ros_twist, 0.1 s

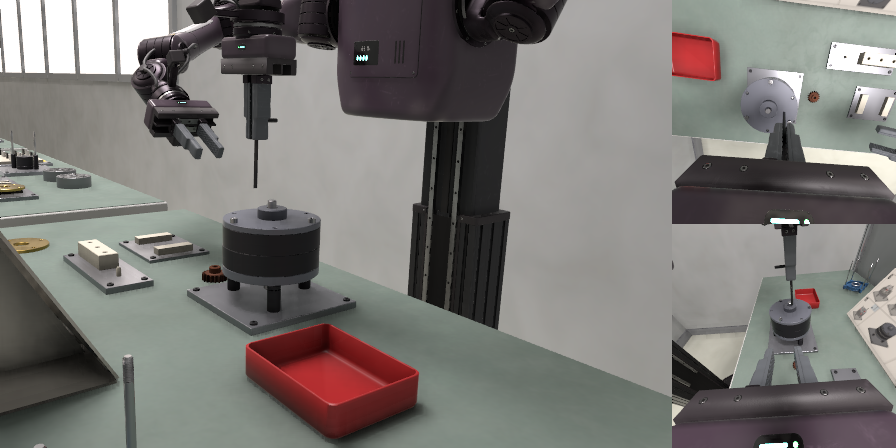R 384 -139 190, -1 88 -47, 100 1 0, 28. L 407 42 235, 0 0 -100, 0 -100 0, 5. Base. Camera 855 725 293, -64 -74 -22, -76 65 4

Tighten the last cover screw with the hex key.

right_twist: {linear: {x: 0.000, y: 0.000, z: 0.000}, angular: {x: 0.00, y: 0.00, z: 0.00}}
right_gripper: {position: 0.028}
left_twist: {linear: {x: -0.042, y: -0.024, z: -0.007}, angular: {x: 0.01, y: 0.00, z: 1.25}}
left_gripper: {position: 0.000}
cmd_vel: {linear: {x: 0.000, y: 0.000}, angular: {z: 0.00}}
